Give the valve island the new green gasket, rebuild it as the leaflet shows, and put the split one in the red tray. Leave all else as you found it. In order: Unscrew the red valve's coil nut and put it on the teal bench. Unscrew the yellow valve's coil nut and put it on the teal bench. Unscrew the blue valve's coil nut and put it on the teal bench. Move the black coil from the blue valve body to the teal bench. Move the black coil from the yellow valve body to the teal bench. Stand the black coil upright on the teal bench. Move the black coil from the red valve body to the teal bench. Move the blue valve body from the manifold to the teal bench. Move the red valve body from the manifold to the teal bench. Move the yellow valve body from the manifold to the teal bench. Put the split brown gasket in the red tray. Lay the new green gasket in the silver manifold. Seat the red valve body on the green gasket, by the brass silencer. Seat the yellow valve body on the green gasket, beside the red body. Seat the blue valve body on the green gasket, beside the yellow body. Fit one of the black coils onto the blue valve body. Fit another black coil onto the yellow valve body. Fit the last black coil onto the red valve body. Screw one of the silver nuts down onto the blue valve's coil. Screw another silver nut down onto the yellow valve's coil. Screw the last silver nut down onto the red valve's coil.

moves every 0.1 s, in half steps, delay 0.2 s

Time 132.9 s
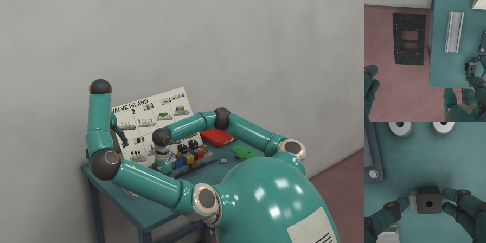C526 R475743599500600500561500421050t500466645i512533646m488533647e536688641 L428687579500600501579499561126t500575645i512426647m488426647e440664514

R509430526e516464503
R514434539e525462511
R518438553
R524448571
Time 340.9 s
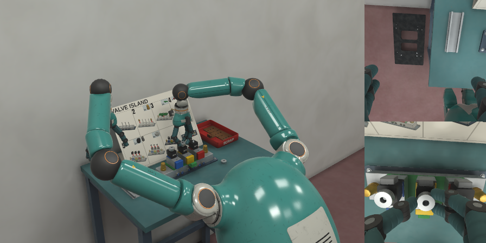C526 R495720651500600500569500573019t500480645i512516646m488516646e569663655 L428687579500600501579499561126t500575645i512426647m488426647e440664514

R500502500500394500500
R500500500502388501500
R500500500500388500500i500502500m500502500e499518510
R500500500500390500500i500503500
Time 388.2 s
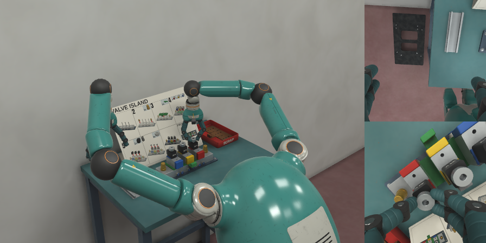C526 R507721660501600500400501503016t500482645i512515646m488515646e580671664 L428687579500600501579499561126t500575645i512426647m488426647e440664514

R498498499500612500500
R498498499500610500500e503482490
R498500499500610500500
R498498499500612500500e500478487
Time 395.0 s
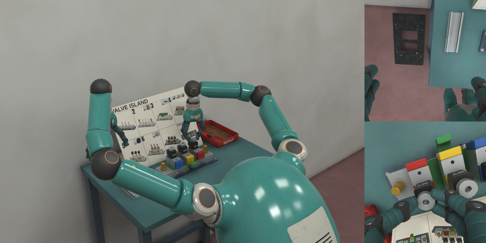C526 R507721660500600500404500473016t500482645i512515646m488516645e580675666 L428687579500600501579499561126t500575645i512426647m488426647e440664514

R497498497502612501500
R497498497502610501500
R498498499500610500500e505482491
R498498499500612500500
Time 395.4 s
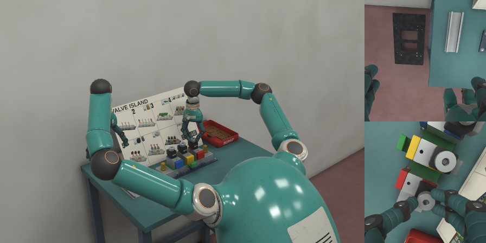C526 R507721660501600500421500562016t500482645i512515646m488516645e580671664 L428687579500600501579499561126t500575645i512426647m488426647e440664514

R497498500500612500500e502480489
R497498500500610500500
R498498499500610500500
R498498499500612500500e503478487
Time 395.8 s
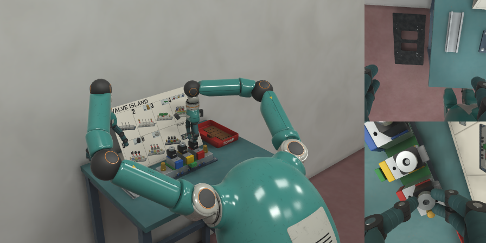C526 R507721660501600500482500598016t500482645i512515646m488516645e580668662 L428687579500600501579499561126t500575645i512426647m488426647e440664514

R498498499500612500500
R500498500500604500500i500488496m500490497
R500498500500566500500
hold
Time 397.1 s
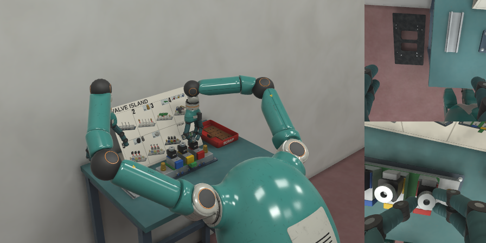C526 R506720660500600500551500586022t500480645i512519647m488519646e581664660 L428687579500600501579499561126t500575645i512426647m488426647e440664514

R502500501500390500500
R500500500500390500500t500499500
R500500500500390500500t500499500i500501500m500501500e499518510
R500500500500388500500
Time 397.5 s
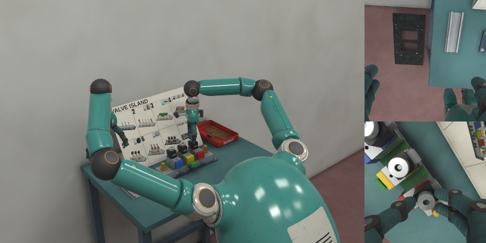C526 R507720660500600500483500599026t500478646i512521647m488521646e580667662 L428687579500600501579499561126t500575645i512426647m488426647e440664514

R500500500500388500500e499514507
R500500500500388500500
R500500500500390500500
R500502500500390500500e498514506
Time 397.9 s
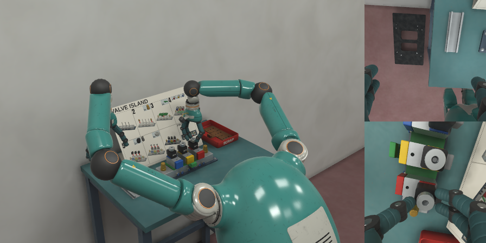C526 R506720660500600500415500553027t500477646i512522647m488522646e580671664 L428687579500600501579499561126t500575645i512426647m488426647e440664514

R500500500500388500500
R500498500500388500500
R500500500500390500500e498514506
R500500500500390500500
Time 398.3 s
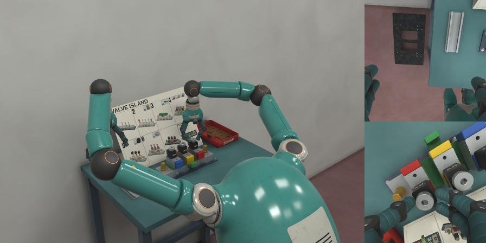C526 R507720660500600500407500463027t500477646i512522647m488522646e579675666 L428687579500600501579499561126t500575645i512426647m488426647e440664514

R500500500500388500500
R500502500500388500500e496514505
R500500500500388500500
R500498500502388501500
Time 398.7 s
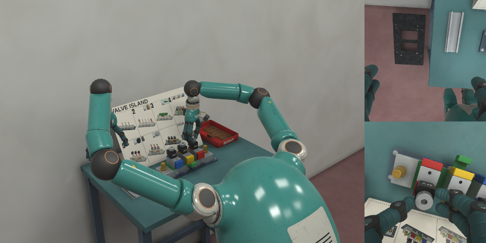C526 R507721660500600500464500407028t500477646i512522647m488522646e579678667 L428687579500600501579499561126t500575645i512426647m488426647e440664514

R500500500500390500500e497510503
R500500500500390500500
R500500500500388500500
R500502500500388500500e497512503
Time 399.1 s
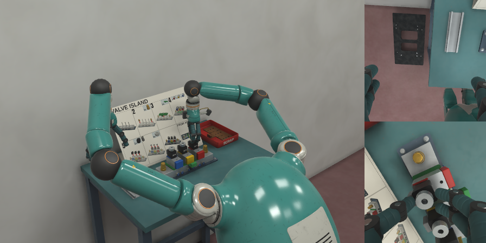C526 R507720660500600500536500407027t500477646i512522647m488522646e578681668 L428687579500600501579499561126t500575645i512426647m488426647e440664514

R500500500502388501500
R500500500502396501500
R500500500500436500500
R500500500500476500500
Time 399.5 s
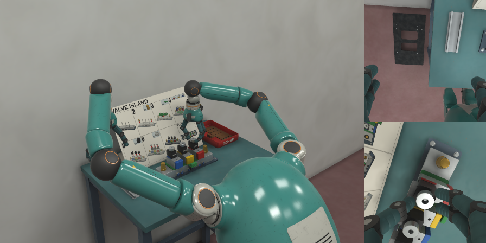C526 R507720660500600500596500472027t500477646i512522647m488522646e577684669 L428687579500600501579499561126t500575645i512426647m488426647e440664514

R500500500500496500500
hold
Rt500504500i500495500m500496500
R500500500500502500500t500505500m500495500
R500500500500504500500t500505500i500494500
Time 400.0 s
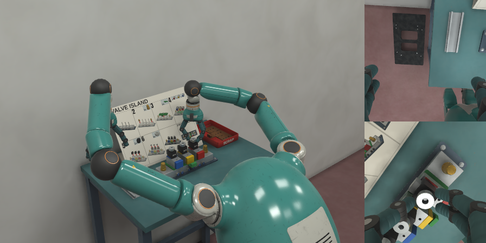C526 R507720660500600500598500482027t500477646i512522647m488522646e577685669 L428687579500600501579499561126t500575645i512426647m488426647e440664514

R500500500500506500500t500500499i500496500m500495500
R500500500500506500500t500504499i500497499m500498500
R500500500500504500500t500510496i500493497m500495498
R500500500500506500500t500516494i500489495m500491496
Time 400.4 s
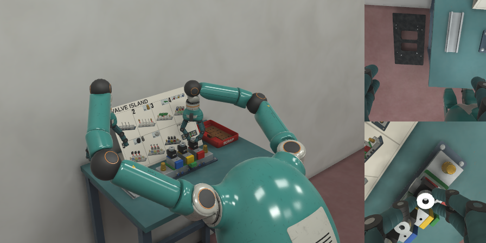C526 R507720660500600500598500479020t500480646i512517647m488516647e577685669 L428687579500600501579499561126t500575645i512426647m488426647e440664514

R500500500500510500500t500517493i500489495m500490496
R500500500500518500500i500488496e504492498
R500500500500538500500t500514495i500490497m500492497
R501498498500558500500t500511496i500492497m500494498
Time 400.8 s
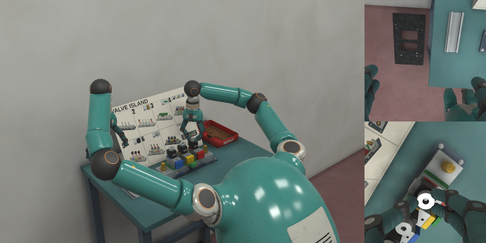C526 R506721660500600500597500474016t500482645i512516646m488515646e577685669 L428687579500600501579499561126t500575645i512426647m488426647e440664514

R501498498500580500500
R501500498500596500500t500512496i500491497e505486497
R501500498498604499500t500514495i500490497m500492498
R501500498498606499500t500515494i500489496m500491497
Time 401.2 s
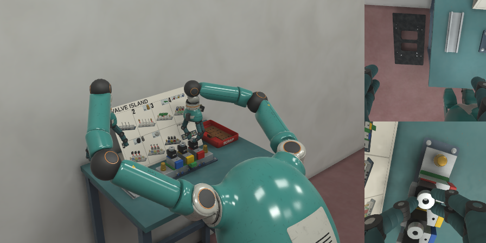C526 R506721660500600500578500437016t500482645i512516646m488515646e577683668 L428687579500600501579499561126t500575645i512426647m488426647e440664514

R500500497500604500500t500517494i500489496e504484495
R500500497500604500500t500517493
R500500497500604500500
R500500497500606500500e504488495
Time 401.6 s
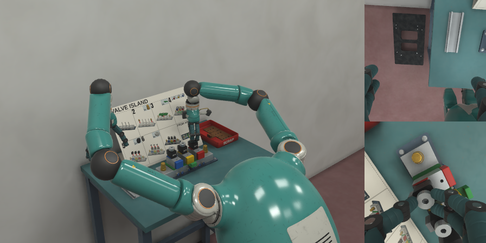C526 R506721660500600501502501400016t500482645i512515646m488514646e578679667 L428687579500600501579499561126t500575645i512426647m488426647e440664514

R501500496499606502500
R500498494497604500500e504480493
R498498496498604499500
R497500495500604500500
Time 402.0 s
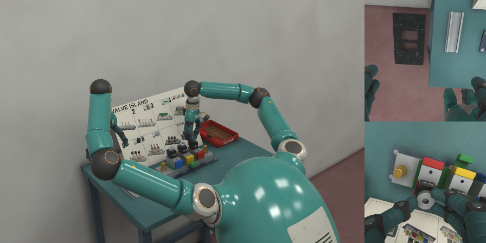C526 R507721660500600501437501422016t500482645i512515646m488514646e579678667 L428687579500600501579499561126t500575645i512426647m488426647e440664514

R497500495500604500500
R497498495499604502500e501484493
R497498495499606502500
R497500495500606500500e502482491
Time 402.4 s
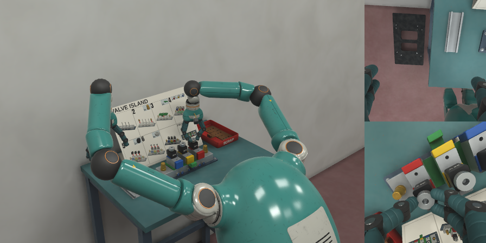C526 R507721660501600500400501499016t500482645i512515646m488515646e580673665 L428687579500600501579499561126t500575645i512426647m488426647e440664514

R495500496500604500500
R495498496500604500500e501482490
R495498496499604502500
R495500496499604502500
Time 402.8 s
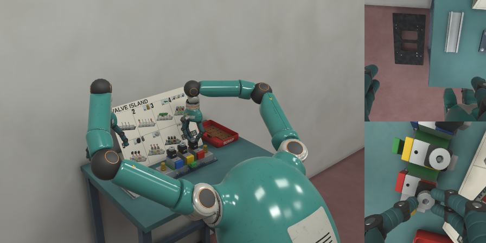C526 R507721660501600500429500570016t500482645i512515646m488515646e580670663 L428687579500600501579499561126t500575645i512426647m488426647e440664514

R495498496500606500500e499480489
R494498498500606500500
R494498498500604500500t500515494i500488496m500490496e500478487
R496500499500602500500
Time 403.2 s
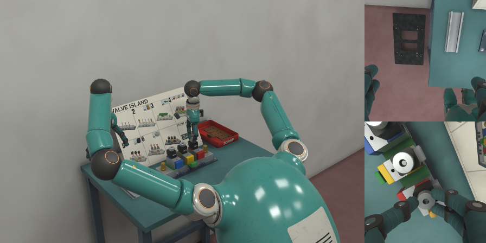C526 R507721660501600500490500599016t500483645i512516646m488515646e581667662 L428686579500600501579499561126t500575645i512426647m488426647e440664514

R496500499500588500500
R496500499502572501500
R497500500502556501500e501486490
R498500499500540500500
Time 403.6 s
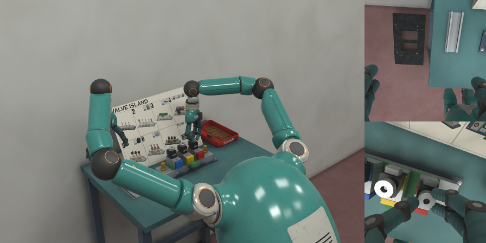C526 R507721660500600500564500577016t500483645i512516647m488516646e581663660 L428687579500600501579499561126t500575645i512426647m488426647e440664514

R498498499500522500500
hold
hold
hold
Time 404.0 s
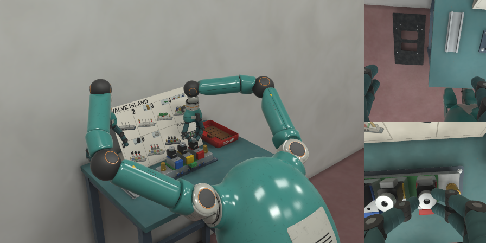C526 R506720660500600500581500559016t500483645i512516647m488516646e581662658 L428687579500600501579499561126t500575645i512426647m488426647e440664514

Rt500511496i500490496m500491497
Rt500504499i500496499m500497499
Rt500499500i500501500m500501500
R500498500t500498500i500502500m500502500
R501484498t500497500i500503500m500503500
R507466498t500496500i500504500m500504500
R535458493t500488500i500512499m500512500
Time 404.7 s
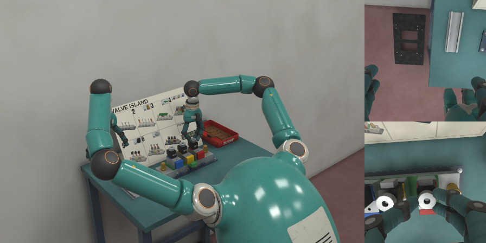C526 R506720660500600500581500559020t500481645i512519647m488518647e581662658 L428687579500600501579499561126t500575645i512426647m488426647e440664514

R566458488t500481500i500519499m500519500e562498511
R591466483t500480500i500520500m500520500e585504515
R604476481t500486500e593514517
R608478479i500507500e599516511
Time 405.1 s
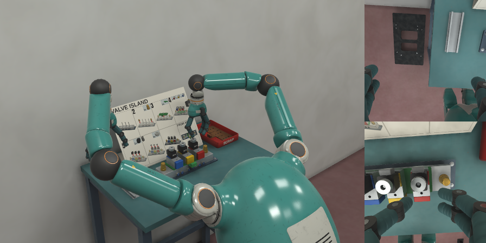C526 R513712658500600500581500559042t500470646i512529647m488529647e588660659 L428687579500600501579499561126t500575645i512426647m488426647e440664514

R608482479e597518504
R608480479e592524500
R608480479e589532498
R608482479e585536494
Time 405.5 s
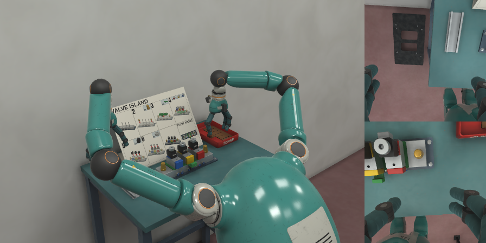C526 R536707653499600500581501559069t500456646i512543647m488542647e609663661 L428687579500600501579499561126t500575645i512426647m488426647e440664514

R602482480e579534488
R580486484e559528490
R552490489500500497500e534520495
R524496497
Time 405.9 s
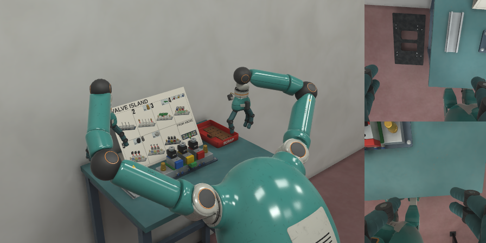C526 R559703649499600500581501559069t500456646i512543647m488542647e629670660 L428687579500600501579499561126t500575645i512426647m488426647e440664514

hold
R500500500
hold
hold
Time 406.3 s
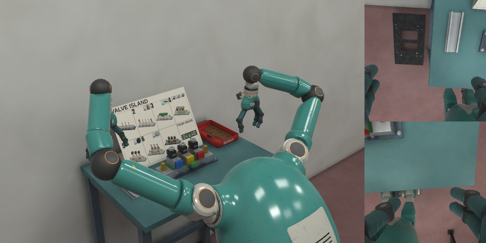C526 R566702648500600500581500559069t500456646i512543647m488542647e633673659 L428687579500600501579499561126t500575645i512426647m488426647e440664514

hold
hold
hold
hold
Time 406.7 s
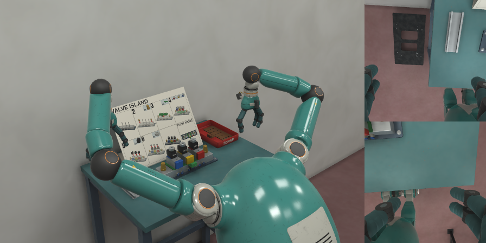C526 R566702648500600500581500559069t500456646i512543647m488542647e633673659 L428687579500600501579499561126t500575645i512426647m488426647e440664514

hold
hold
hold
hold
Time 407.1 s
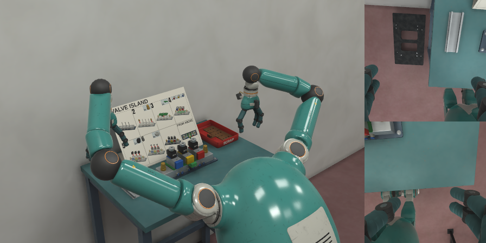C526 R566702648500600500581500559069t500456646i512543647m488542647e633673659 L428687579500600501579499561126t500575645i512426647m488426647e440664514

done
